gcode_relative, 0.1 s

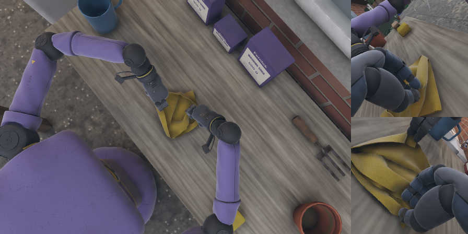R 610 -31 15, 0 3 -100, -3 100 3, 12, tips 17 30 104, 26 58 105, 7 58 105. L 538 95 61, 0 -18 -98, 4 98 -18, 0, tips 17 -33 105, 26 -46 106, 7 -46 106. Camera 472 -88 1041, 8 11 -99, 77 -64 -1

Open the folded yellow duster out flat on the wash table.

T1 G91 G1 X0.6 Y0.7 Z-0.1 A0.0 B0.0 C0.0 S9.0
T1 M100 (thumb) 0.1 1.2 0.1
